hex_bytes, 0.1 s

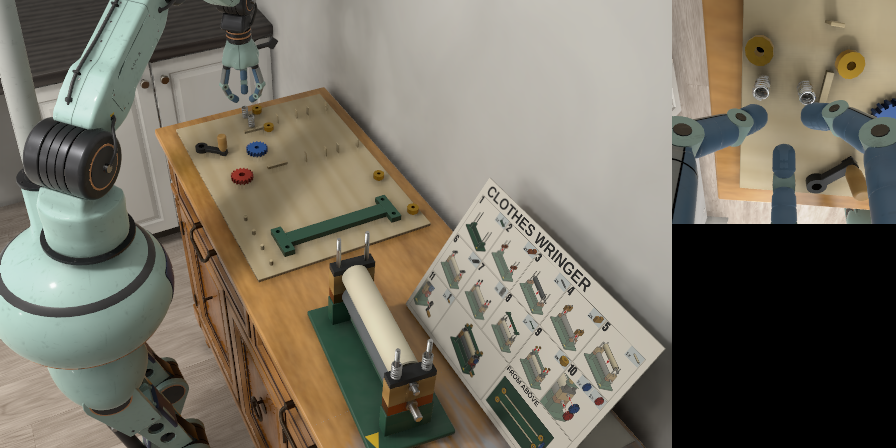R -223 971 1561, 0 100 -1, 6 -1 -100, 29, tips 0 -22 146, 20 11 147, -19 11 147. Base. Camera 1061, 0 67 74, 100 -1 0

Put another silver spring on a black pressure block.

8017D3860800800800CBF800800800800800800800800800800800800
